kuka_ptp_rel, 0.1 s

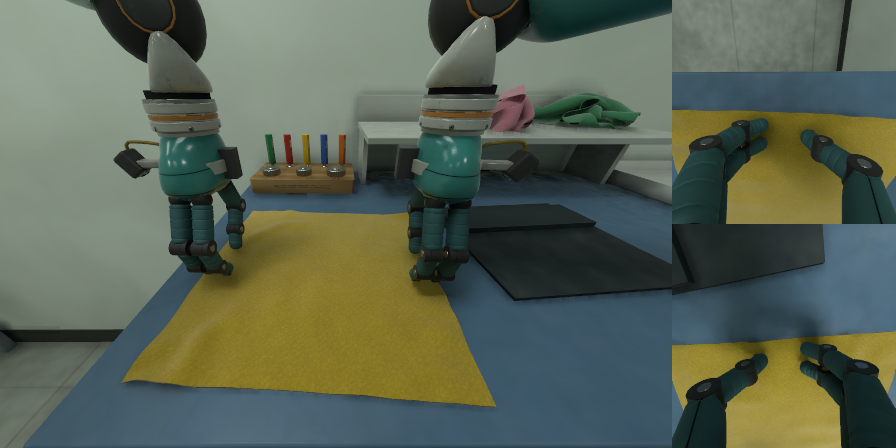R joints 86 49 -82 106 -94 79 78, 418 -108 875, -2 0 -100, -100 5 2, 35, tips 0 -26 145, 12 26 147, -12 25 147. L joints 116 47 -124 104 -71 47 61, 433 145 871, -3 0 -100, 100 -5 -3, 35, tips 0 27 145, 12 -25 146, -12 -26 147. Torso joints 479. Base. Head 0 31. Camera 198 0 1056, 85 0 -52, 0 -100 0

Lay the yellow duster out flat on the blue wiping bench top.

R: PTP_REL {A1 -0.19, A2 -0.22, A3 -0.12, A4 -0.26, A5 -0.22, A6 -0.16, A7 -0.05}
R: GRIP(35.4)
L: PTP_REL {A1 -0.24, A2 -0.18, A3 -0.01, A4 -0.21, A5 -0.10, A6 -0.12, A7 0.02}
L: GRIP(35.5)
